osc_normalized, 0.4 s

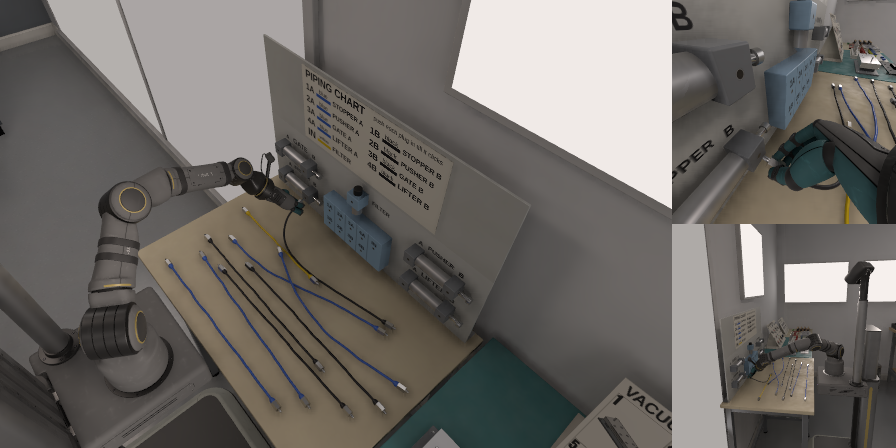R 631 158 81, 63 18 -76, 5 -98 -18, 8, tips 13 30 104, 17 50 105, 3 51 105. Base. Camera 106 -616 1058, 43 49 -75, 76 -65 1

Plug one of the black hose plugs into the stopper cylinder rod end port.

[-0.001, 0.000, 0.025, 0.111, 0.276, -0.002, 1.00, 0.000, 0.000, 0.000, 0.000, 0.000, 0.000, 0.000, 0.000, 0.000, 0.000, 0.000, 0.000]
